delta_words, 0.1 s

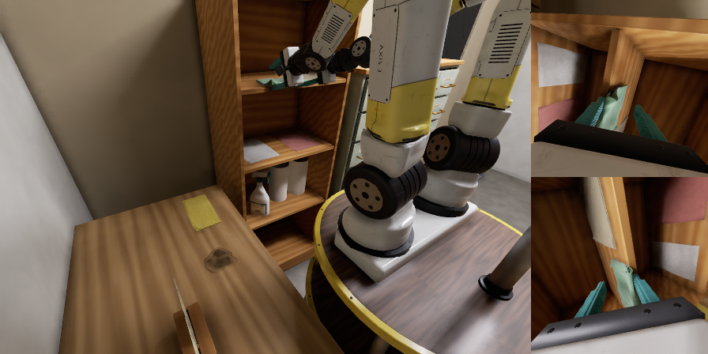R 134 153 992, -66 36 66, 19 93 -32, 57. L 36 150 934, -42 38 83, -19 -93 33, 64. Camera 1363, 1 53 85, 100 -1 0

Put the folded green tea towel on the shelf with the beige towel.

R left 12 down 5 near 9 ccw 1 close 6 L right 1 down 6 near 3 cw 2 close 6
